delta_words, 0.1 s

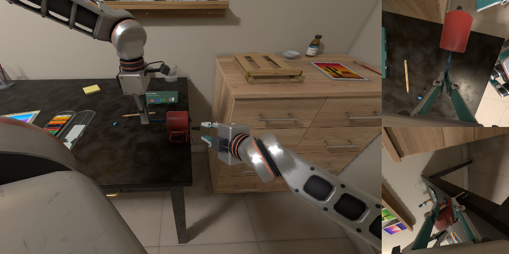R 54 378 414, -37 47 80, 2 86 -50, 35. L -159 352 455, 0 100 0, 3 0 -100, 6. Camera 447, 0 65 76, 100 0 0

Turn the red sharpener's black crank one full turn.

R left 3 down 2 away 5 L right 4 tipaway 0 close 6
